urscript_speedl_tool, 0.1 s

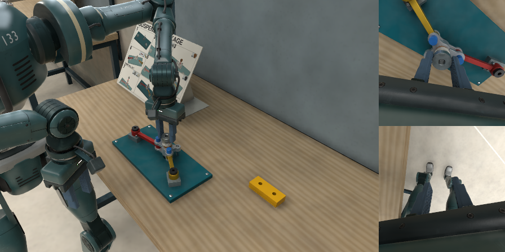R -247 534 475, 0 100 0, -33 0 -94, 38. L -73 591 763, 0 100 0, -86 0 51, 33. Base. Camera 687, 0 59 81, 100 1 0

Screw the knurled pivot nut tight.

speedl(in_tool([0.000, 0.000, 0.000, 0.00, 0.00, 0.00]), a=5) # right
rq_move(168) # right
speedl(in_tool([0.001, 0.000, 0.000, 0.01, -0.04, 2.05]), a=5) # left
rq_move(255) # left
set_base([0.000, 0.000, 0.00])
